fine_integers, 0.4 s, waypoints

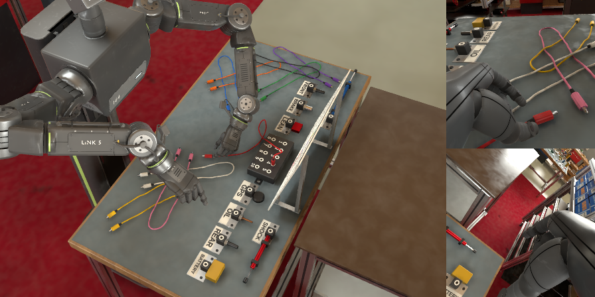R 498 -275 377, 0 0 -100, 100 0 0, 61, tips 13 -11 103, 13 89 104, 5 37 63, -9 34 56, -18 32 50. L 353 109 35, -53 -25 -81, -43 90 0, 14, tips 12 -21 105, 13 -58 105, 5 -36 62, -9 -34 56, -18 -33 50. Base. Camera 908 -805 1381, -31 54 -78, 88 46 -3
49754,-27495,37698,-22200,-22199,13,6080,1270,-1062,10321,1298,8879,10391,482,3678,6259,-861,3386,5558,-1814,3244,4979,35280,10899,3488,5539,-24615,1814,1355,1241,-2095,10489,1309,-5788,10524,540,-3633,6202,-874,-3366,5564,-1799,-3262,4970,0,0,0

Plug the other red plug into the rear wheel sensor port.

49757,-27489,37698,-22200,-22201,7,6067,1253,-1026,10332,1376,8898,10428,474,3616,6303,-865,3388,5603,-1792,3241,4967,33386,9696,921,5545,-24619,1807,1343,1250,-2089,10487,1303,-5797,10497,536,-3652,6198,-881,-3379,5502,-1783,-3263,4977,2,-10,-2
